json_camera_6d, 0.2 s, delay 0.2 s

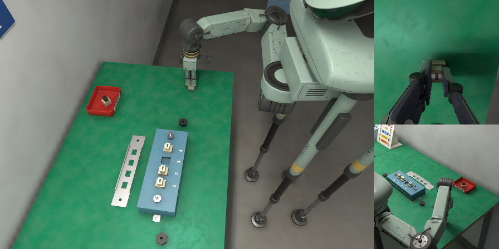R 19 -193 1135, 1 58 81, 18 -80 57, 15. Base. Camera 857, -2 -58 -81
{"arm": {"position": [0.019, -0.193, 1.135], "rotation": [-0.984, -0.135, 0.113, 0.176, -0.804, 0.569], "gripper": 0.015}, "base": [0.000, 0.000, 0.000]}

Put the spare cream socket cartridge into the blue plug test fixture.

{"arm": {"position": [0.015, -0.225, 1.066], "rotation": [-0.928, -0.297, 0.226, 0.373, -0.755, 0.539], "gripper": 0.000}, "base": [0.000, 0.000, 0.000]}
